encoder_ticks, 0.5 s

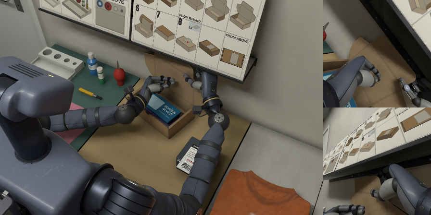R joints 28 13 -9 84 110 -36 -40, 661 -86 248, 35 92 -20, 64 -8 76, 18, tips 15 24 125, 15 70 125, 7 43 74, -10 40 66, -21 39 59. L joints 36 18 -61 94 136 49 -9, 642 -24 175, 67 -74 0, -74 -67 0, 0, tips 13 -44 124, 17 -52 125, 7 -45 63, -10 -43 56, -22 -42 51. Torso joints 688. Base. Camera -189 -482 1135, 56 34 -76, 50 -87 -2
2367,2197,1944,2999,3298,1639,1590,18,15,24,125,15,70,125,7,43,74,-10,40,66,-21,39,59,2459,2251,1352,3123,3595,2609,1941,0,13,-44,124,17,-52,125,7,-45,63,-10,-43,56,-22,-42,51,688,0,0,2048

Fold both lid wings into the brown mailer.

2366,2196,1943,3002,3295,1644,1591,17,15,24,125,15,70,125,7,43,74,-10,40,66,-21,40,59,2477,2220,1350,3076,3593,2590,1946,0,17,-64,115,20,-32,115,7,-44,63,-10,-42,56,-21,-41,51,688,0,0,2048
